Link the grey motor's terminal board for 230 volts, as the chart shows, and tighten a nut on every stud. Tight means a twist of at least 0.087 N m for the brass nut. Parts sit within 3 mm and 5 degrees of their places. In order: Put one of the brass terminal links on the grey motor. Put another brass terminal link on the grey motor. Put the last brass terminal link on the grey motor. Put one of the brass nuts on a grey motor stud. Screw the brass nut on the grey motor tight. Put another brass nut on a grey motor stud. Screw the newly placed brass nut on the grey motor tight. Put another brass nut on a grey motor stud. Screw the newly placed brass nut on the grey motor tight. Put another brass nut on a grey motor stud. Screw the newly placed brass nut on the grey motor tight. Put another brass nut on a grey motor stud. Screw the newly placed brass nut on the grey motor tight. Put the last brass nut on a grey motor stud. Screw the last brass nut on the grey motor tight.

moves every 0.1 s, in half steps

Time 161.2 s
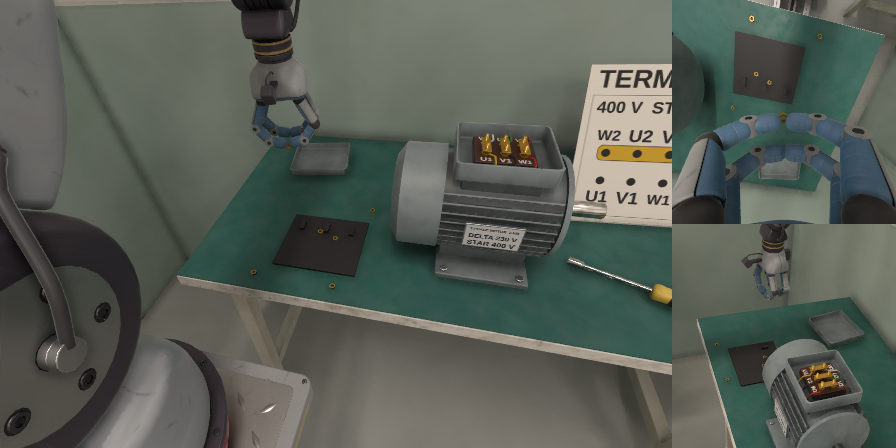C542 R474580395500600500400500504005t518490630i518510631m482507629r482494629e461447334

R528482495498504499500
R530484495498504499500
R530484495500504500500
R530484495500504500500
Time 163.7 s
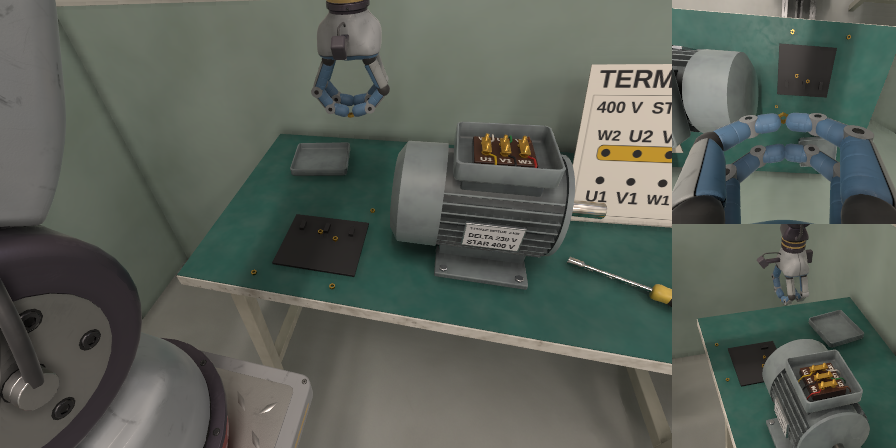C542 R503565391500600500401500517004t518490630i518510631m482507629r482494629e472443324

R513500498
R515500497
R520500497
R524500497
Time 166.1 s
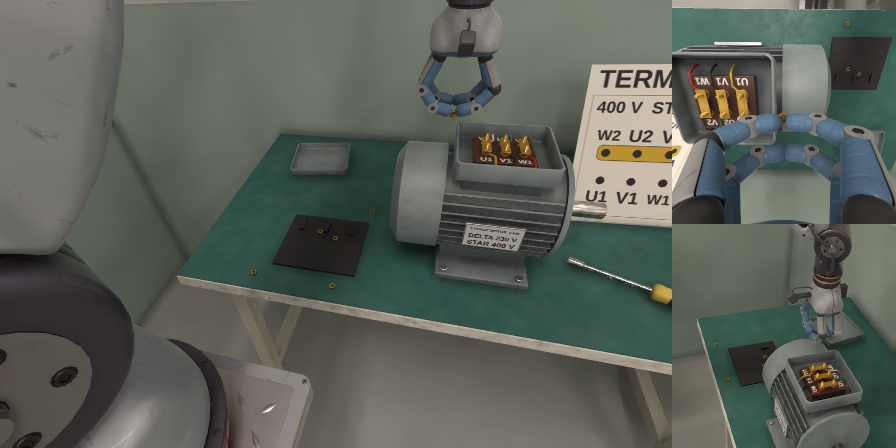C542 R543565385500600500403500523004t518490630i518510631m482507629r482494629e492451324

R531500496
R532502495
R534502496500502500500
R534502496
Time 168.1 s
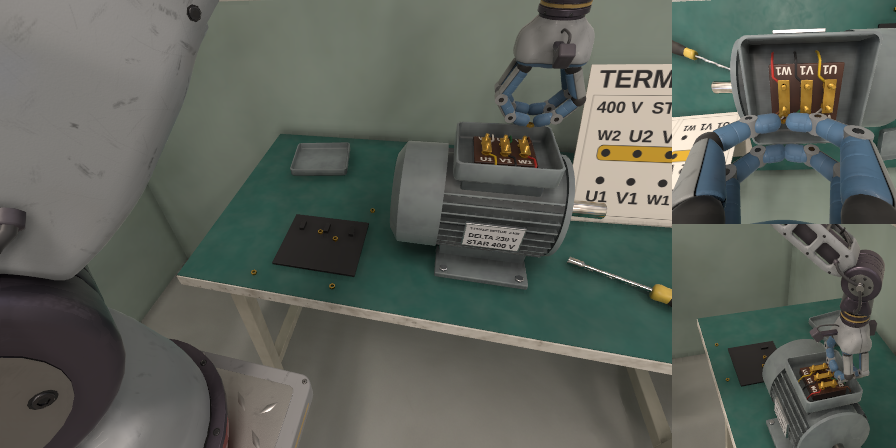C542 R571570381500600500404500526004t518490630i518510631m482507629r482494629e509463326

hold
R499508502
R499516502
R499520502
R501518503
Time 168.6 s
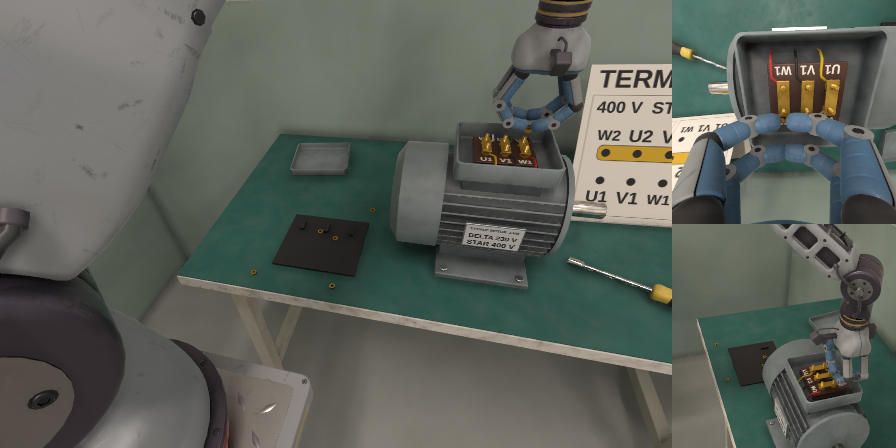C542 R571573381500600500404500526004t518490630i518510631m482507629r482494629e510464326

R501512503
hold
hold
hold
R498500499t500503499i500494496
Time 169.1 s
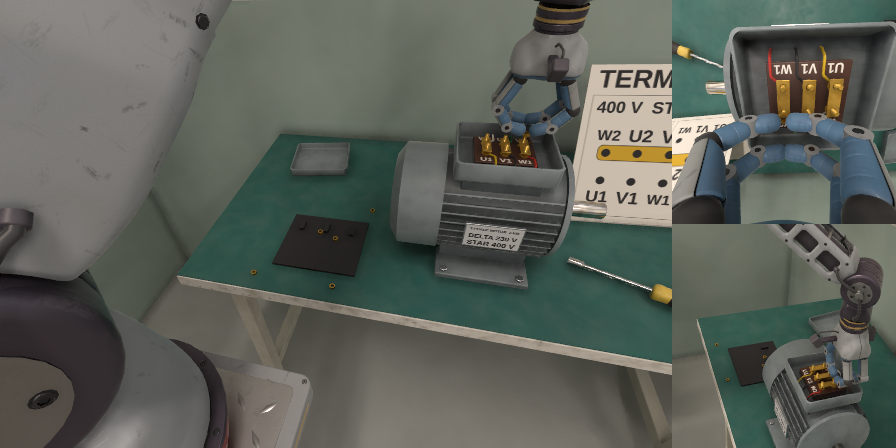C542 R571574382500600500404500526004t518490630i518510631m482507629r482494629e510464327

hold
R498500499
hold
R500502500
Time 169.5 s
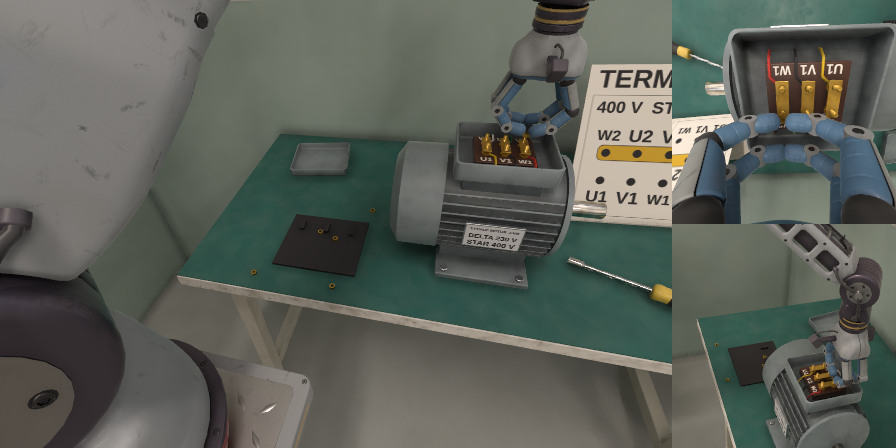C542 R571574381500600500404500526004t518489631i518509630m482507629r482494629e510464327

hold
R500502500
Rt500504497i500495498
R500502500
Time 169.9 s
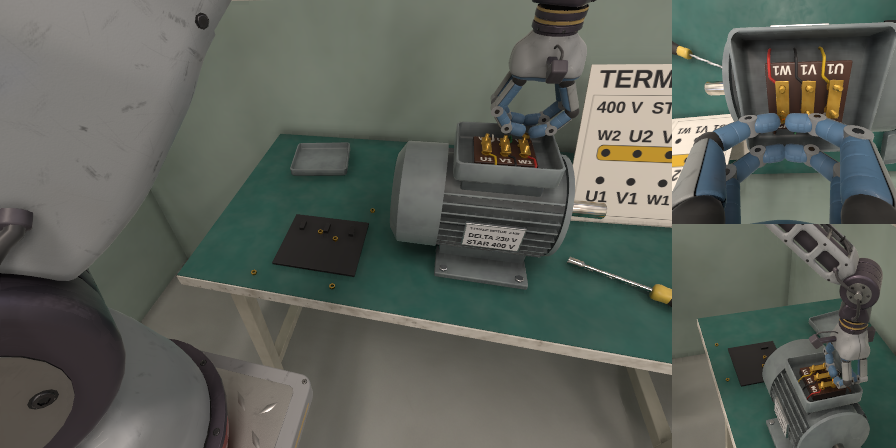C542 R571574381500600500404500526004t518489631i518509629m482507629r482494629e510464327

hold
R500502500
hold
R500502500
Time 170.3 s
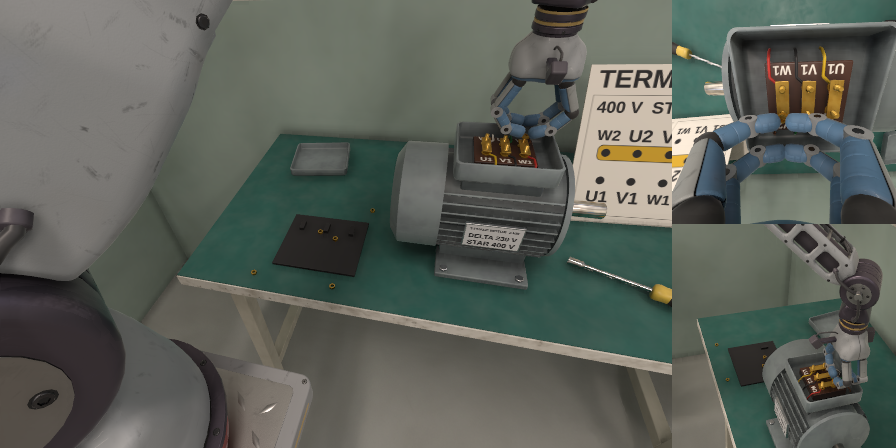C542 R571575381500600500404500526004t518489631i518510630m482507629r482494629e510464327

hold
R500502500
hold
R500502500
hold
R500502500
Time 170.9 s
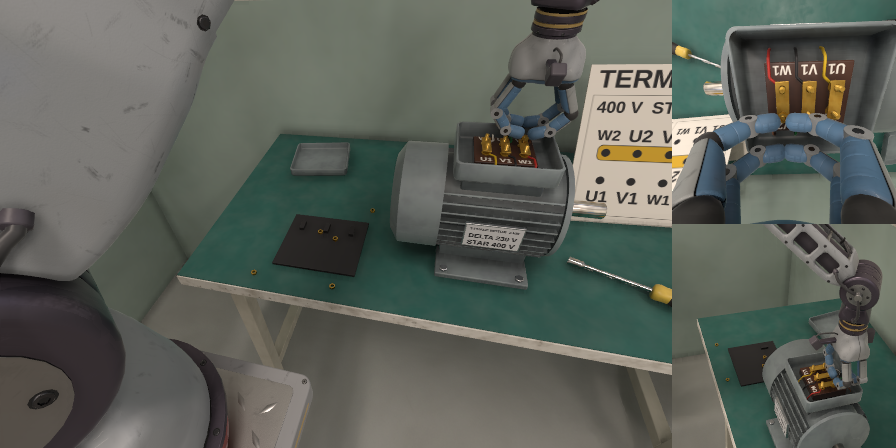C542 R571575381500600500404500526004t518489631i518510630m482507629r482494629e510465327

R500502500
hold
hold
R503500499500514500500
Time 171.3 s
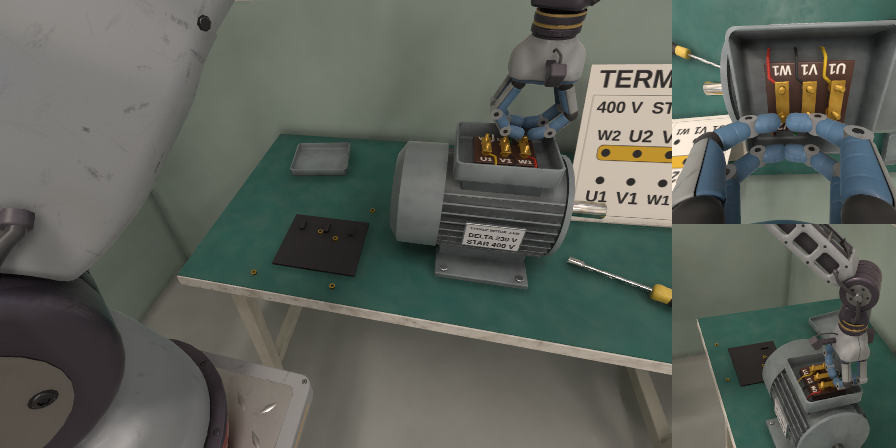C542 R571575381500600500404500527004t518490631i518510630m482507629r482494629e510465327

R505500498500530500500
R505500498500536500500
R505502498500534500500
R504502497500534500500
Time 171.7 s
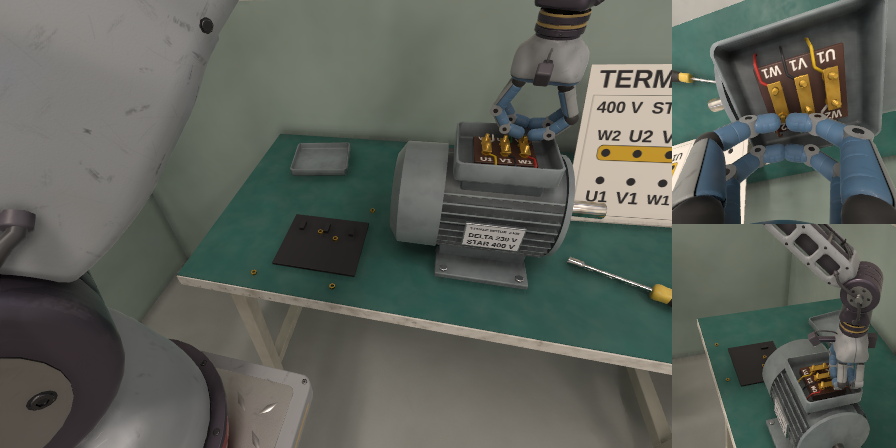C542 R572576381500600500414500551004t518489630i518510630m482507629r482494629e511465327

R504502497500536500500
R504502497500536500500
R504502497500534500500
R504502497500534500500
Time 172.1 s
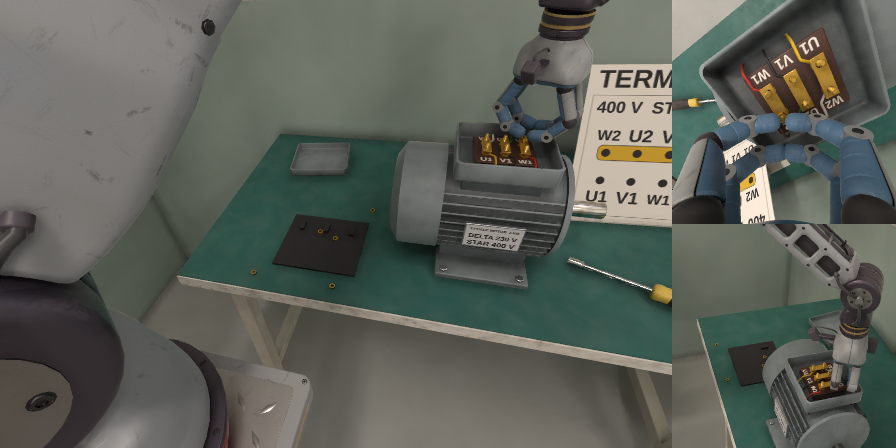C542 R573576380500600500430500571004t518489630i518510630m482507629r482494629e511465327

R503502495500536500500i500495498m500495498
R503502495500536500500
R502502496500532500500
R501502498500520500500
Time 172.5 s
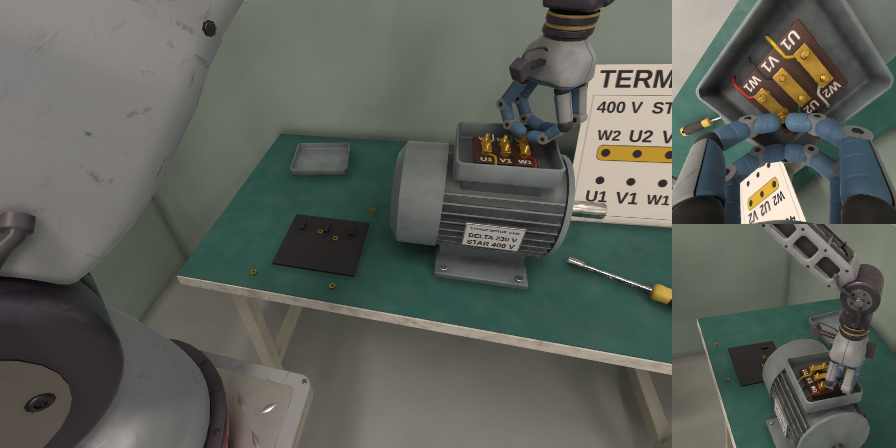C542 R574576379500600500449500586004t518489630i518510630m482506629r482494629e512466326

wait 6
R497504501
hold
R500500500500500500500
hold
hold
hold
hold
hold
Ri500494497r500505498
R497500501t500505498m500495498
hold
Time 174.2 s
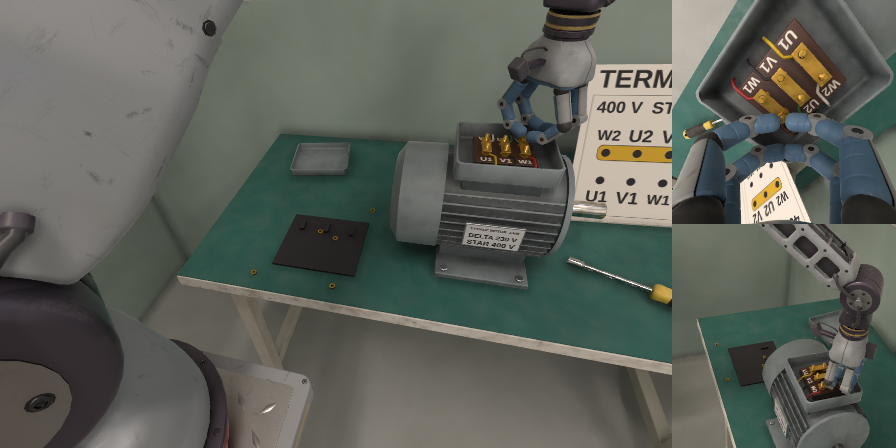C542 R574576379500600500451500587004t518489631i518510631m482506630r482494630e512465326

hold
Rr500506497
R500502500
hold
hold
hold
hold
hold
hold
hold
hold
R500500500
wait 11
R499500502500502500500
R499500502500514500500
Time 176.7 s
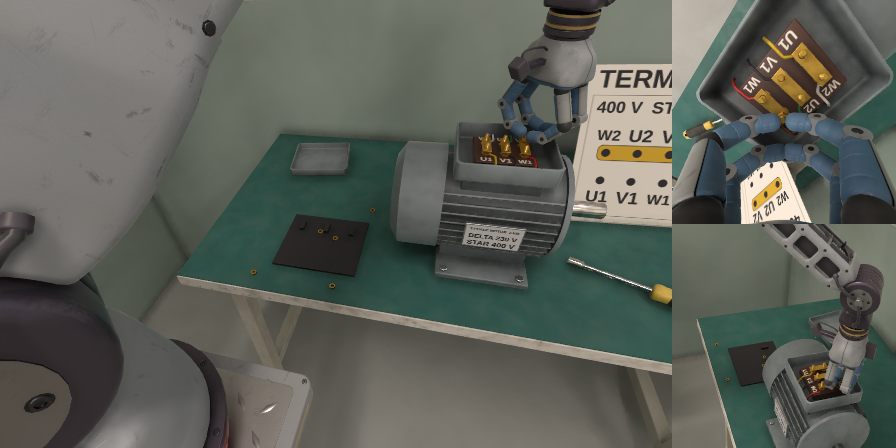C542 R574575379500600500451500587004t518489631i518510631m482506630r482494630e512466326

R499500502500526500500
R500502500500532500500
R499502502501532498500
R499502502501532498500
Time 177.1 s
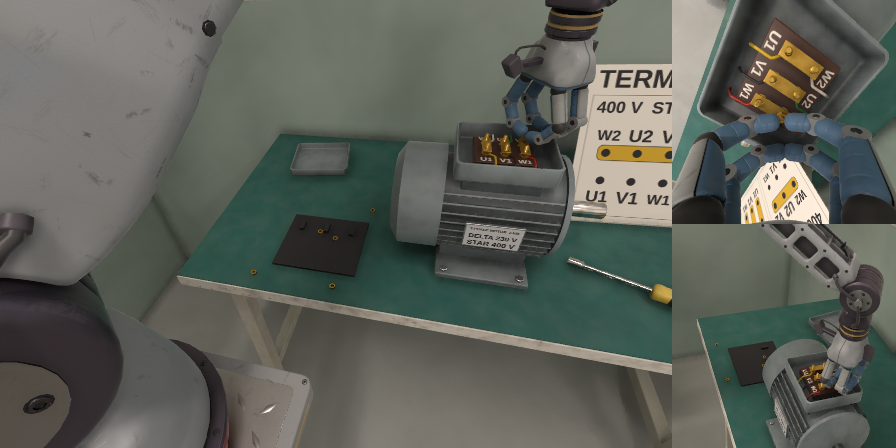C542 R574575379500600500470500595004t518488631i518508630m482506630r482494630e512465326

R499500502500492500500
hold
hold
hold
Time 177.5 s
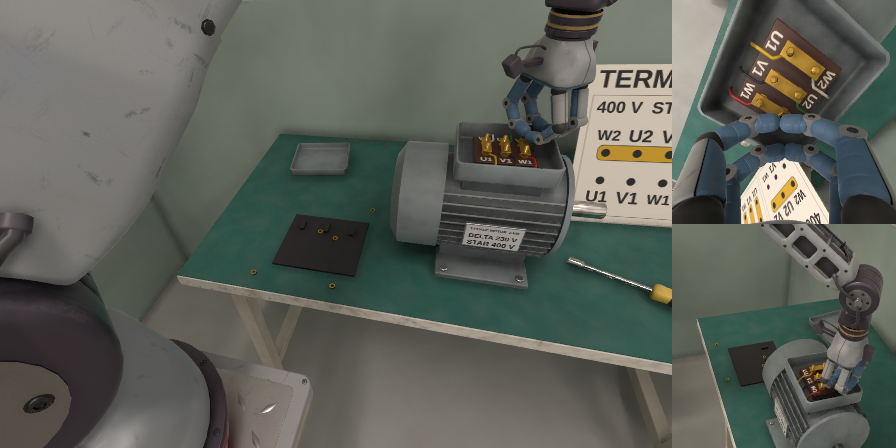C542 R574575378500600500466500594000t518490631i518504628m482506630r482494630e512465326

hold
R500500500500500500500m500495497r500505497
Rt500503498i500502501m500498499r500502499
Rt500500499i500505502m500503500r500497500
Rt500499500i500507503m500505501r500494501
Rt500499499i500506502
Rt500499499i500505502
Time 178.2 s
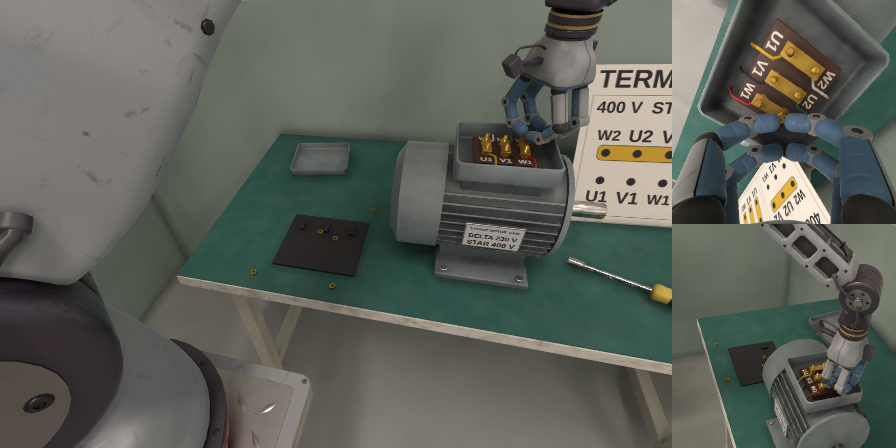C542 R574575378500600500466500594005t518489631i518510630m482510631r482490631e512465326

hold
Ri500501500m500501500
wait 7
R499500502500498500500
hold
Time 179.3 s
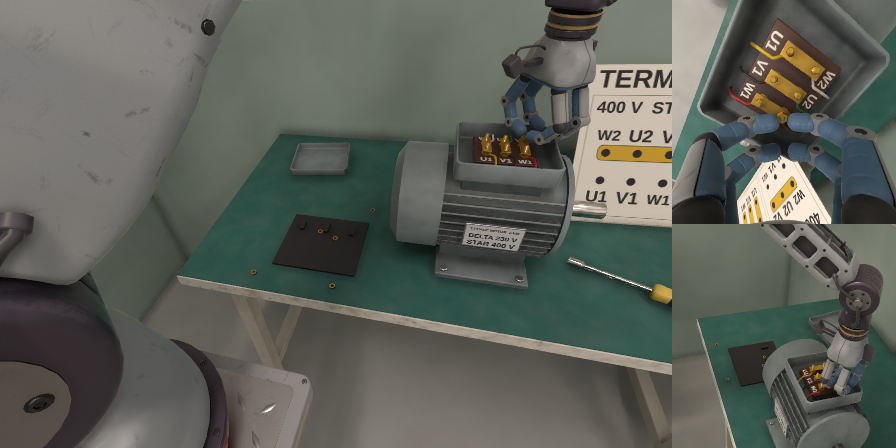C542 R574575379500600500466500594008t518488630i518512630m482512631r482488631e512465326

R499500502500498500500
R499500502500498500500t500501501
hold
R499500502
hold
Rt500501499
R499502502
hold
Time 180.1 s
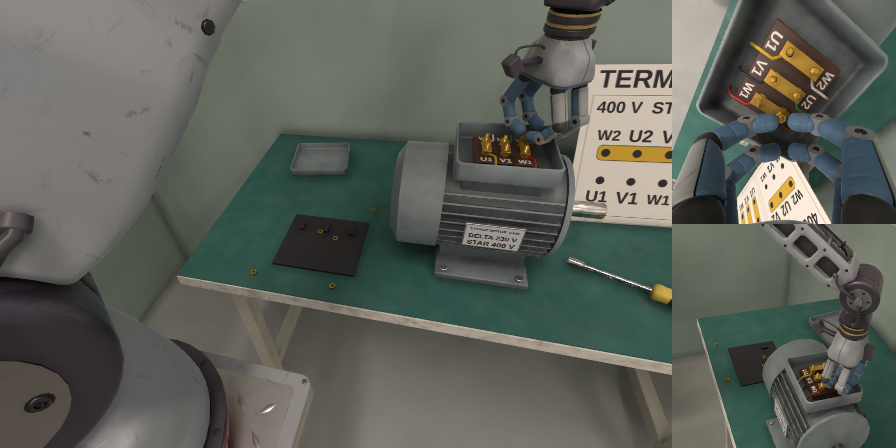C542 R574575379500600500465500594009t518487631i518512630m482512631r482488631e512465326

R499500502t500502498
hold
Rt500503498
Rt500502499i500498500m500497500r500503500
Rt500501499i500495500m500495499r500506499
hold
R500500500i500495500m500495500r500505500
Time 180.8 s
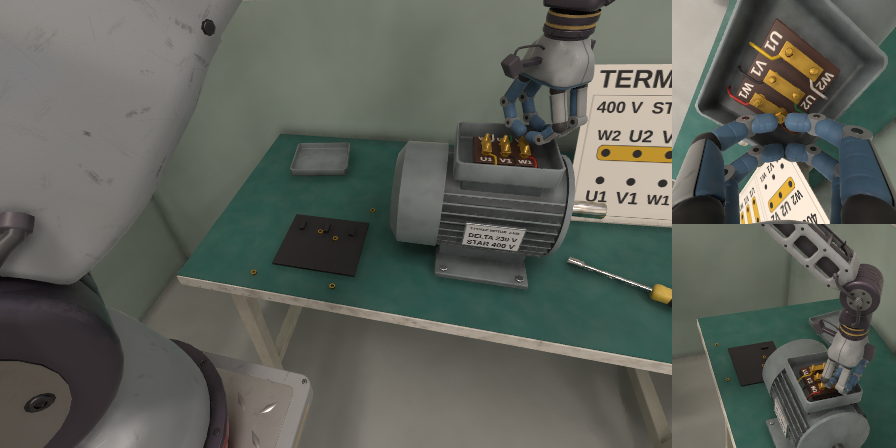C542 R574575379500600500465500594006t518487631i518508631m482508630r482493630e512465326

Rt500502499i500499500m500499500r500501500
Rt500504498i500497498m500497498r500503498
Rt500506497i500495496m500495496r500505496
hold
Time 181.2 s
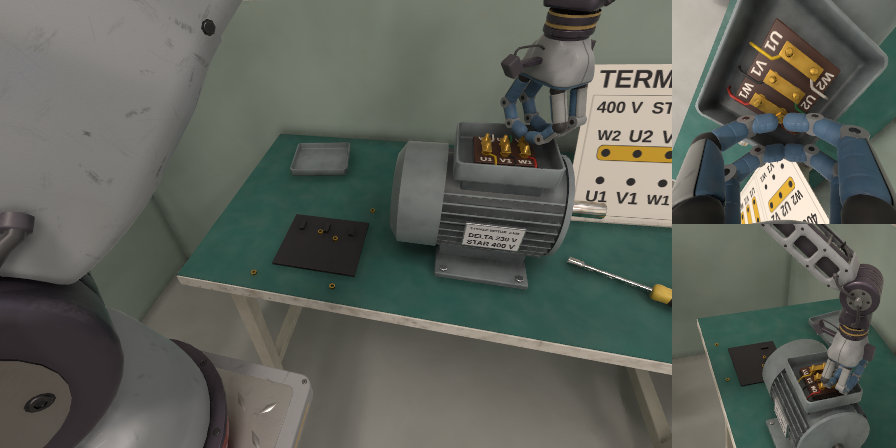C542 R574575379500600500465500594004t518487631i518508631m482506630r482494630e512465326

Rt500506497i500494496m500494497r500506497
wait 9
R500500500
hold
hold
hold
hold
hold
hold
hold
R500500500500502500500
R500500500500510500500
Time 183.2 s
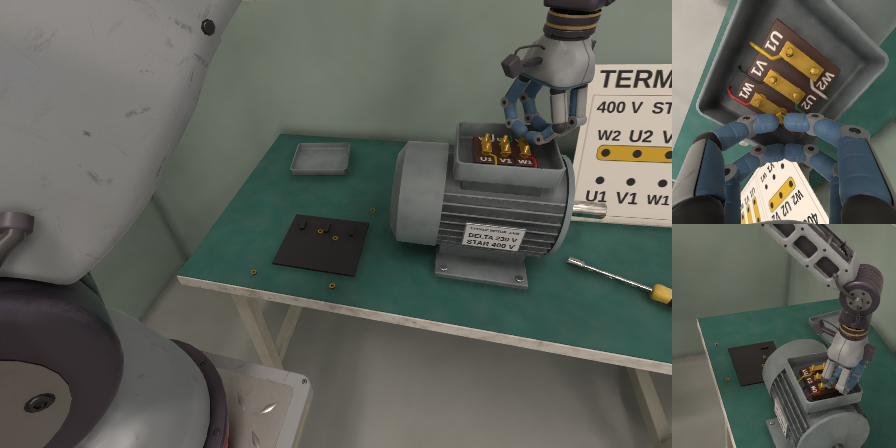C542 R574575379500600500465500594004t518487631i518508631m482506630r482494630e512465326

R500500500500516500500
R500500500500520500500
R499500502500520500500
R499500502500520500500
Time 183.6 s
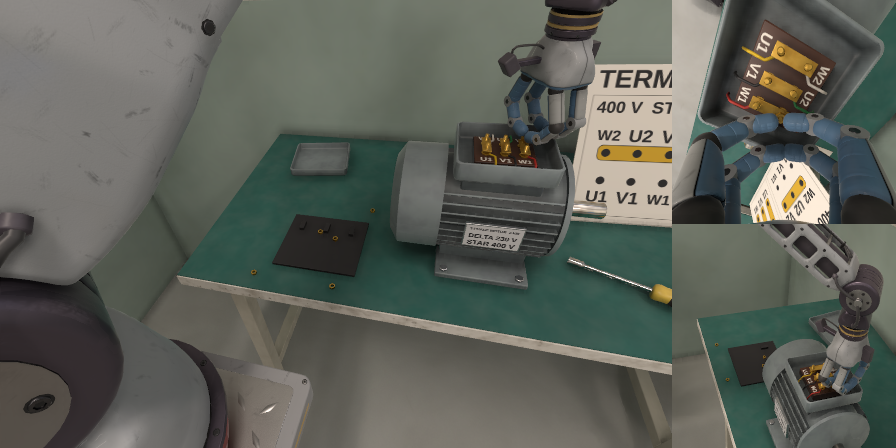C542 R574575378500600499478501598004t518487631i518507631m482506630r482494630e512465326

R500500500500518500500
R500500500500500500500
R499500502500492500500i500499500
hold
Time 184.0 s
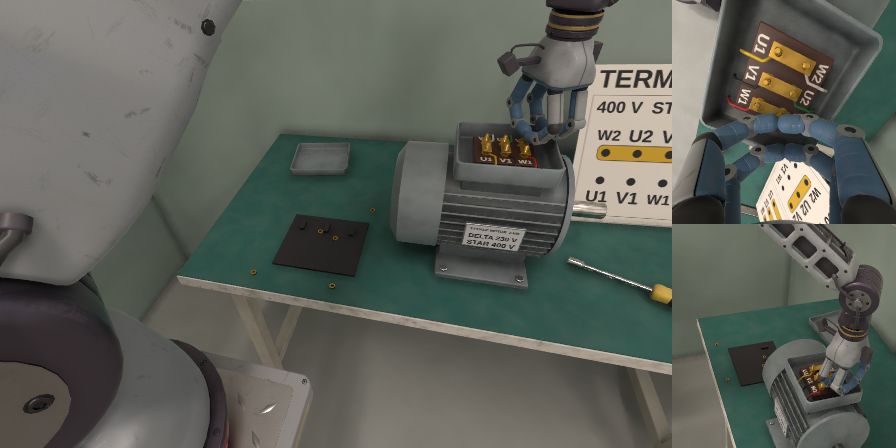C542 R574575378500600499481501598000t518488631i518502627m482506630r482494630e512465326

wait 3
Ri500501501m500496498r500504498
Rt500503498i500505502m500500499r500499499
Rt500501499i500509502m500504500r500495500
Ri500508503m500505501r500494501
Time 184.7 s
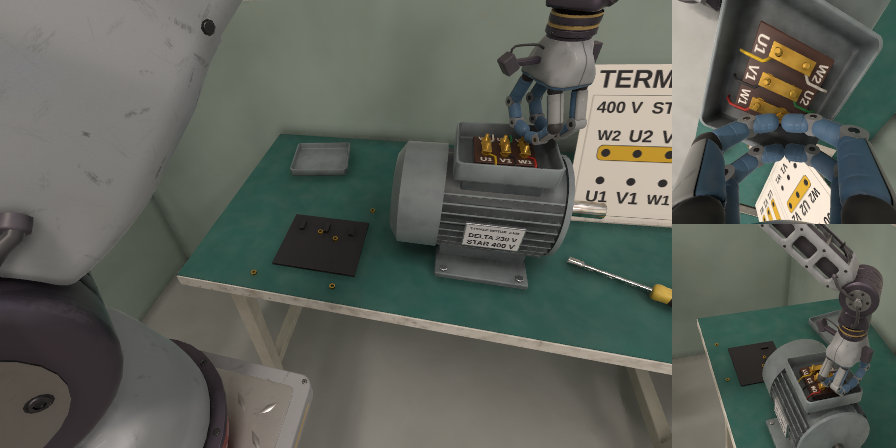C542 R574575378500600499481501598004t518487631i518508629m482508630r482492630e512465326

Rt500501499i500506502r500496501
hold
hold
hold
Rt500503498
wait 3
Rt500504498
hold
hold
Rt500503498i500501500m500502500r500498500
R500500500t500502498
Ri500501500
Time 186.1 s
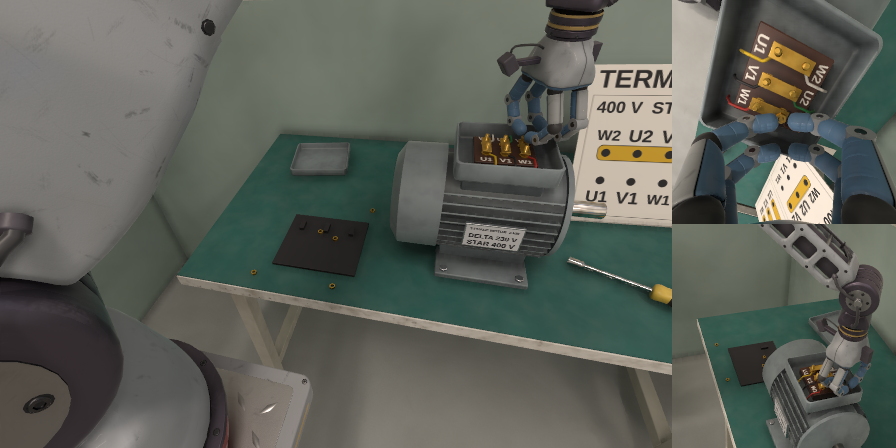C542 R574575378500600499481501598009t518488631i518512631m482513631r482487631e512465326

hold
R500500500t500502498
hold
R500502500
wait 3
R502502501t501501499
R503502499
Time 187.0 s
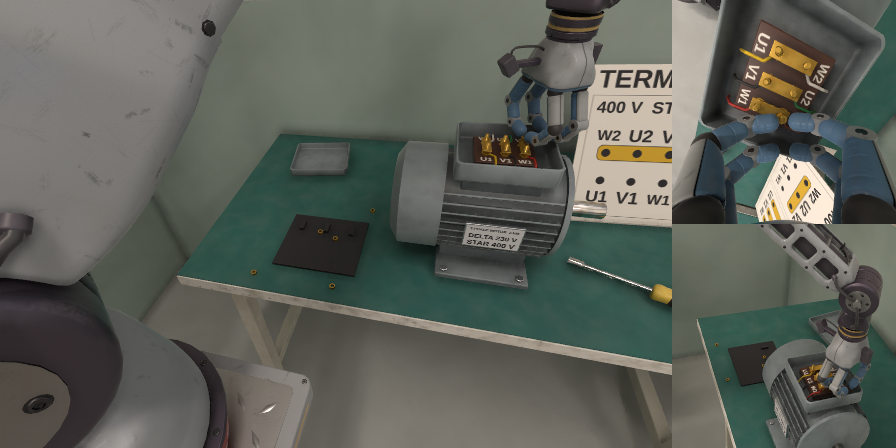C542 R575576378500600499481501598009t519488630i518513631m482513631r482487631e512465326

Rt500501500
hold
Rt500500501
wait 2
Rt500499501i500496500m500496500r500504500
Ri500495500m500495500r500505500
Ri500495500m500495500r500505500
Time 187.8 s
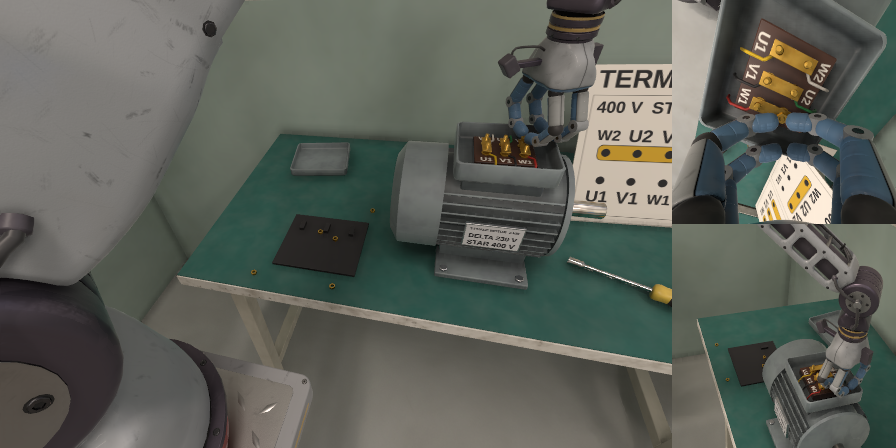C542 R575576378500600499481501598006t519487631i518510631m482510631r482490631e512465326

Ri500495500m500495500r500505500
Ri500499499m500499499r500501499
Rt499503498i500496497m500497498r500503498
Rt499504498i500494496m500496497r500504497
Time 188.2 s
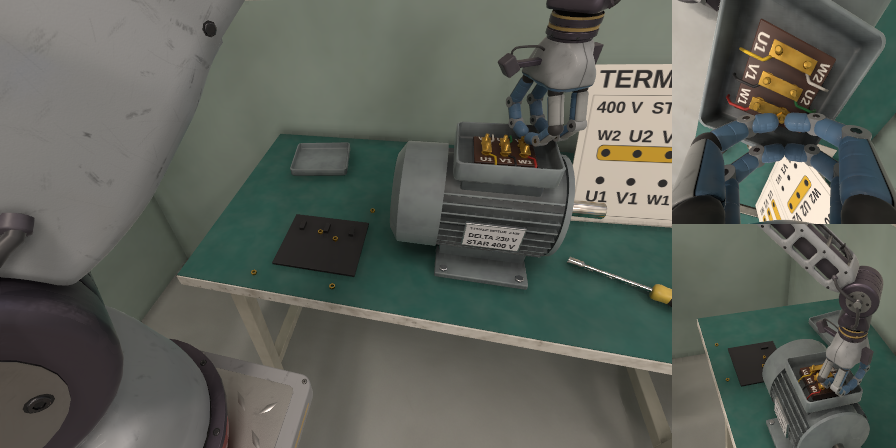C542 R575576378500600499481501598005t518488630i518509631m482507630r482493630e512466326

hold
Rt500504499m500496498r500504498
R500500500
hold
hold
hold
Rt500504498i500492496m500495498r500504498
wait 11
R500500500
hold
hold
hold
hold
hold
hold
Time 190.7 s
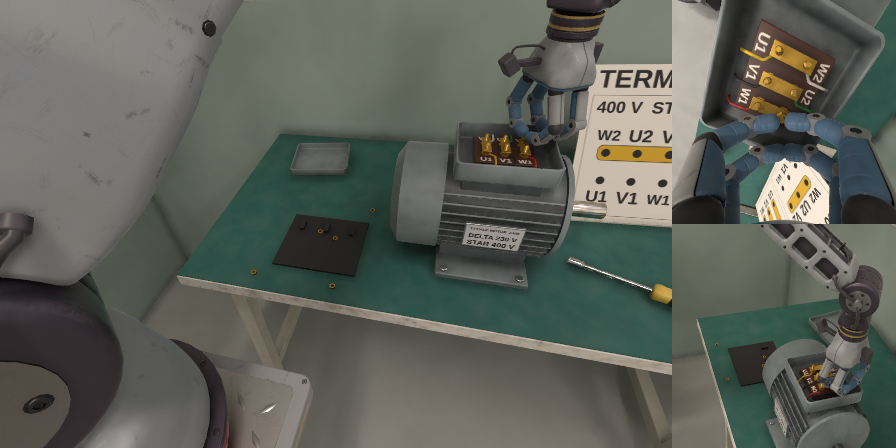C542 R575576378500600499481501598004t518488631i518509631m482506630r482494630e512465326

R500500500500506500500
R500500500500518500500
R500500500500526500500
R499502502500528500500
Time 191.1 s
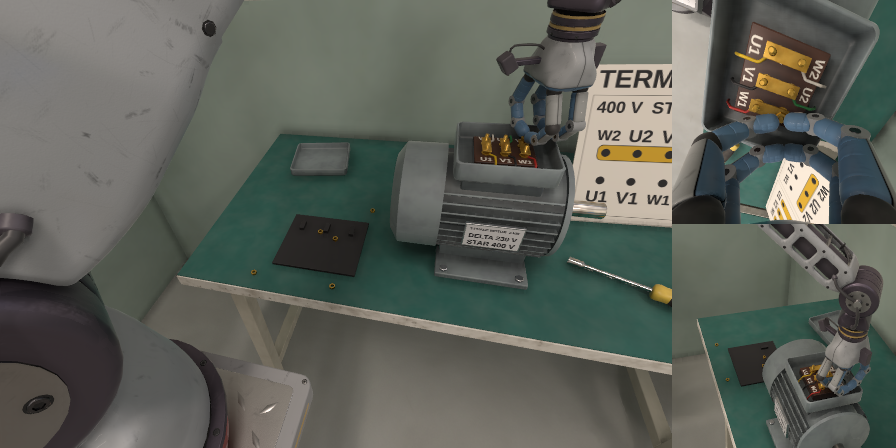C542 R575576378500600499492501600004t518488631i518508631m482506630r482494630e512465326

R500500500500528500500
R500500500500528500500
R499500502501528498500
R499500502501530498500i500495497
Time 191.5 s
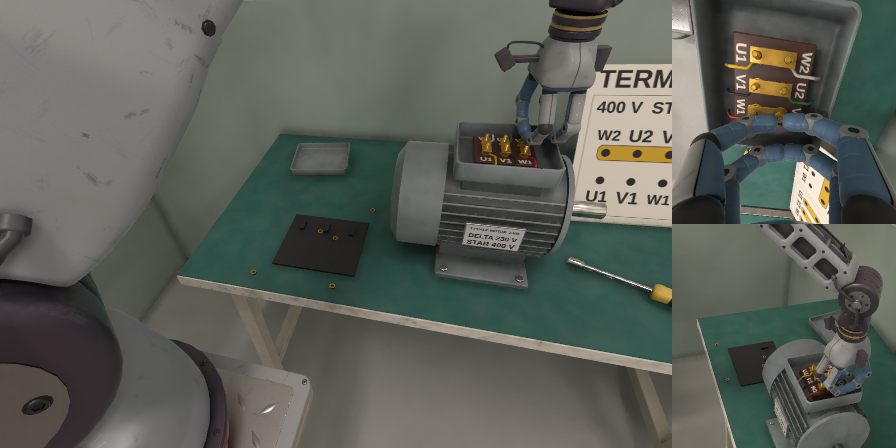C542 R575575377500600499512501599004t518486632i518506631m482506630r482494630e512465325

R500500500500530500500
R501500503500488500500
Ri500499499
R500500504
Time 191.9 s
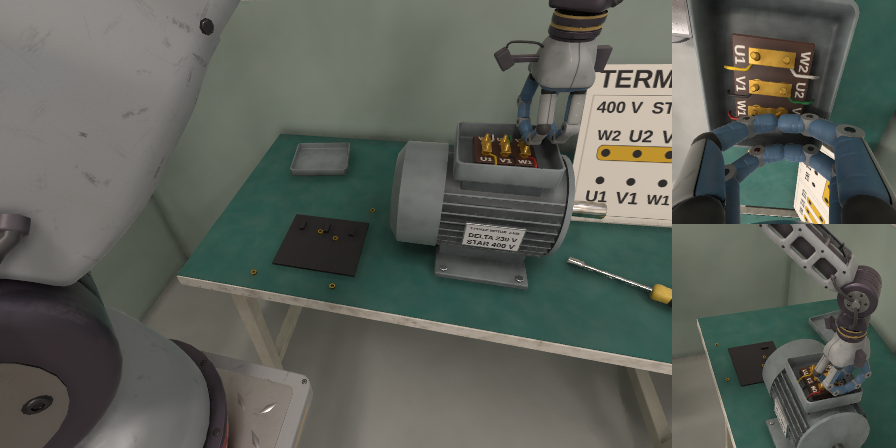C542 R575575377500600499512501599000t518487632i518502628m482506630r482494630e512465325

hold
hold
R500500500i500501500m500497498
Rt500503497i500504501m500501499r500500499
Rt500501499i500508503m500505501r500496501
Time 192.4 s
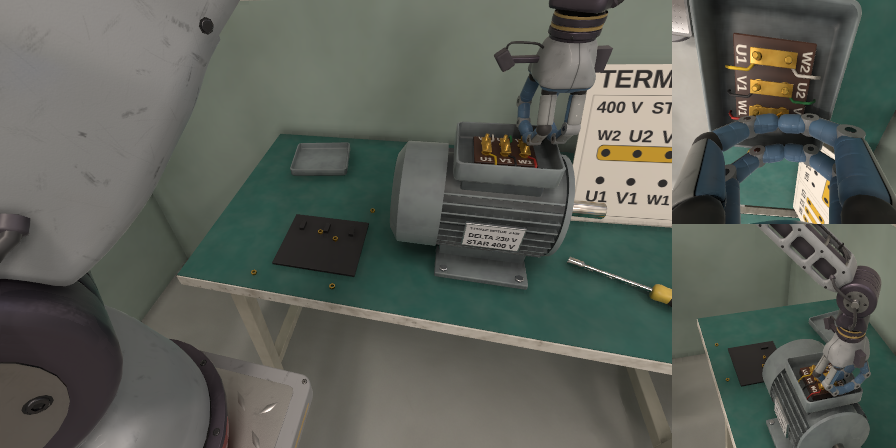C542 R575575376500600499512501599000t518488631i518503628m482506630r482494630e512465325

Rt500500499i500509503m500506501r500494501
hold
hold
Rt501501499
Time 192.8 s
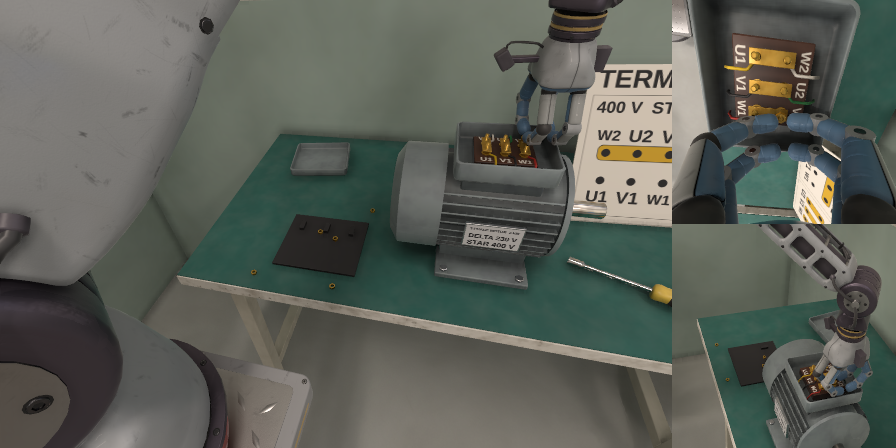C542 R575575377500600499512501599009t519487631i518512631m482512631r482488631e512465325

hold
hold
hold
Rt500502500
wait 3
Rt499502499
R500500504500498500500
R500500504500496500500
R500500504
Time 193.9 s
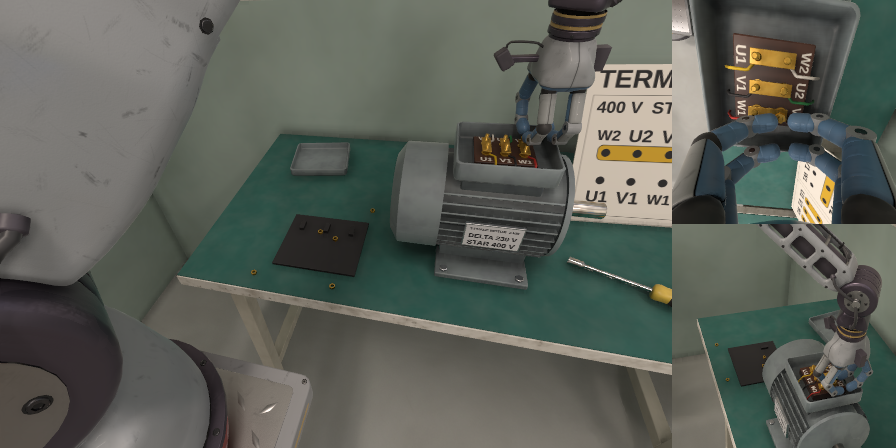C542 R575575377500600499510501599009t518487632i518512631m482512631r482488631e512465325

R500502504t500503498
R502502505
R501500507t500504497
hold
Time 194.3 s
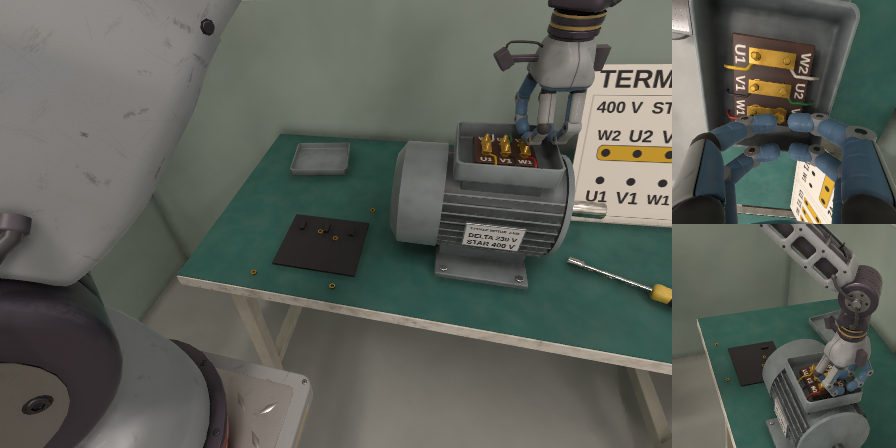C542 R575575377500600499510501599011t518485632i518512631m482512631r482488631e512465325

Rt500506497
hold
Rt501507496
hold
Rt501508496
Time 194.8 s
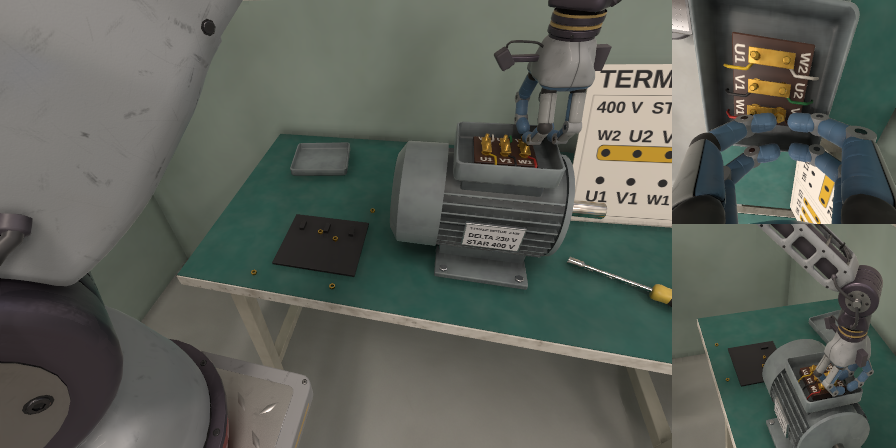C542 R575575377500600499510501600011t519485632i518512631m482512631r482488631e512465325

hold
Rt500503498i500497500m500496500r500504500
R500500504t499502499i500495500m500495500r500505500
R499500502i500495500m500495500r500505500
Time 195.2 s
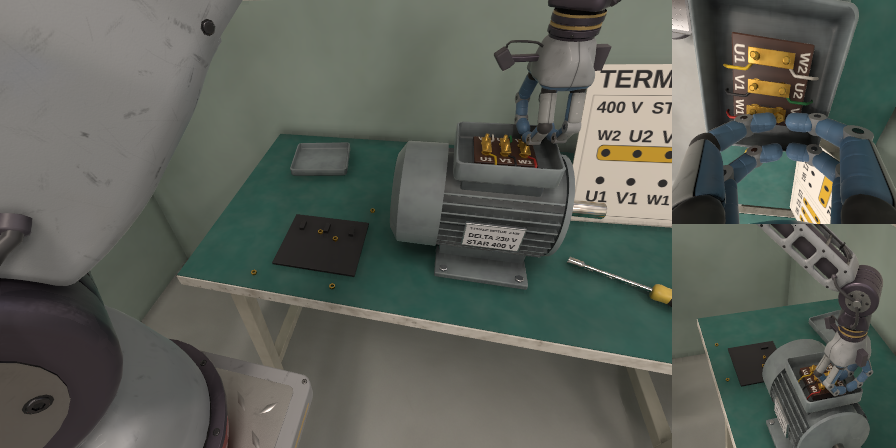C542 R575575377500600499510501600008t519485632i518509631m482509631r482491631e512465325

R500500500500500500500i500495500m500495500r500505500
Rt500503498i500499499m500498499r500501499
Rt500505497i500497497m500496497r500504497
Rt500506497i500496497m500495496r500505496
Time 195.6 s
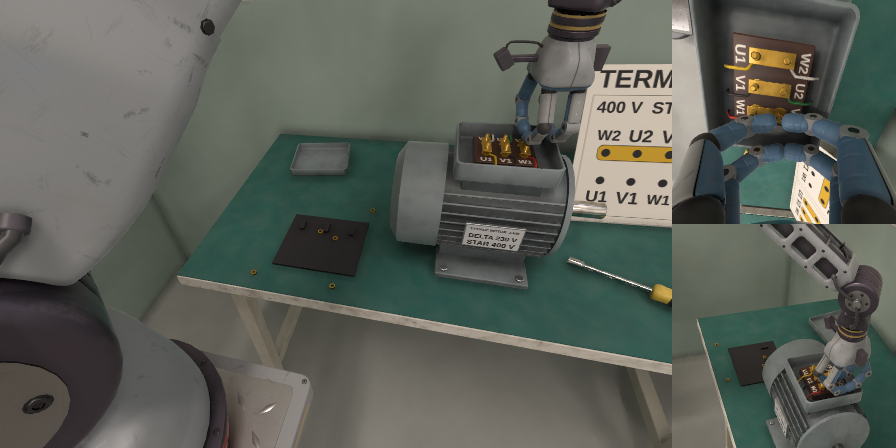C542 R575575377500600499510501600004t518486631i518505629m482506630r482493630e512465325

R500500500t500507497i500495498m500494497r500506497
Ri500497499
Rt500506497
Rm500495497
R500500500
hold
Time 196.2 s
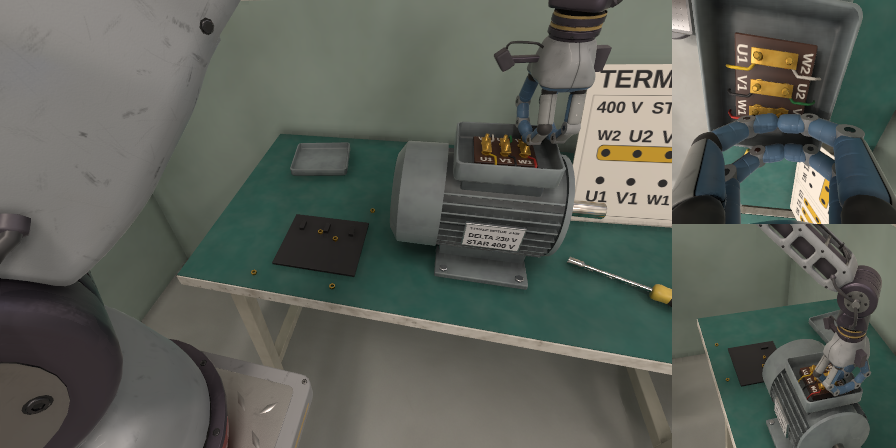C542 R575575377500600499510501600000t518488631i518502628m482506630r482494630e512465325

Rt500506497i500498499m500494497r500506497
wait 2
R500500500
hold
Rr500507497
hold
R500500500m500493497
hold
Rt500505497
Ri500497499
hold
Rt500505497
Ri500499500m500494497r500506497
Rt500501498i500504501m500500498r500500498
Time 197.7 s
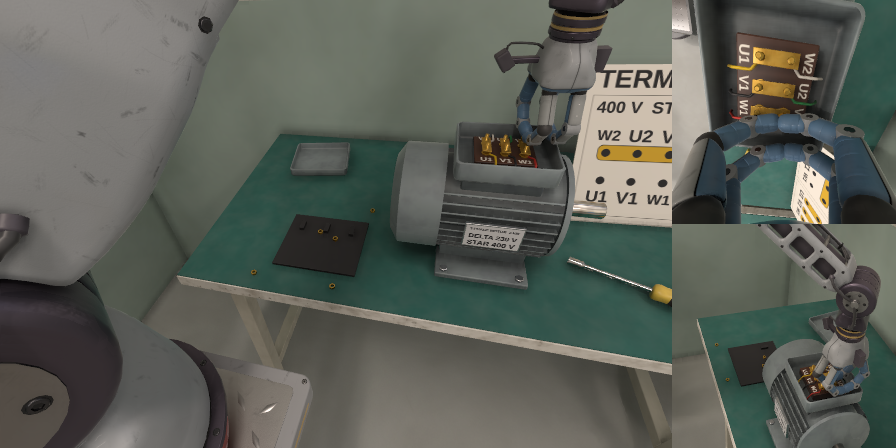C542 R575575376500600499510501600000t518489631i518502628m482506631r482494631e512465325

Rt500497500i500510503m500506500r500494500
Rt500496500i500512503m500509500r500492500
hold
Ri500506501
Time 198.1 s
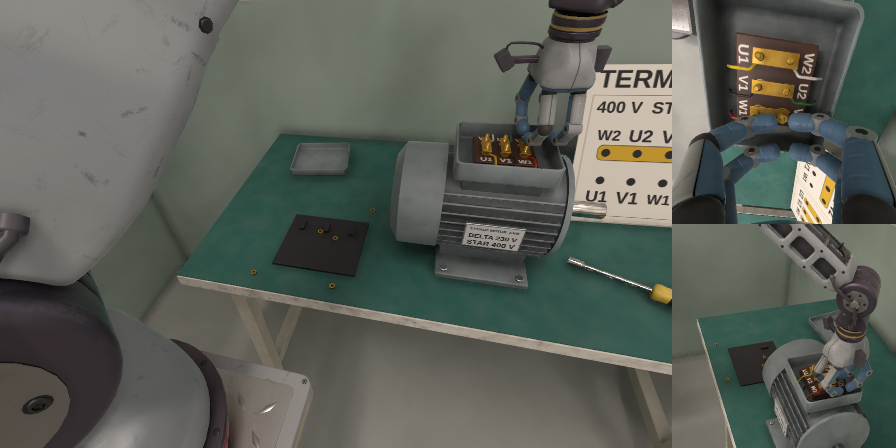C542 R575575376500600499510501600012t518486631i518513631m482514631r482487630e512465325

Ri500502500
Rr500499500
R500498500500498500500
R500496500500494500500
R501496503500484500500
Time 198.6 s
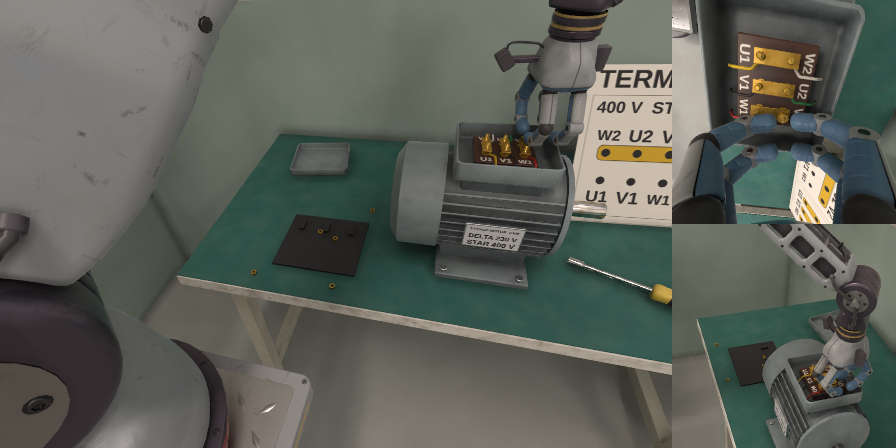C542 R575575376500600499508501600013t518485631i518514631m482515631r482486631e512464325

R502498505500468500500
R500500509500450500500
R497500510500434500500
R496500512500420500500
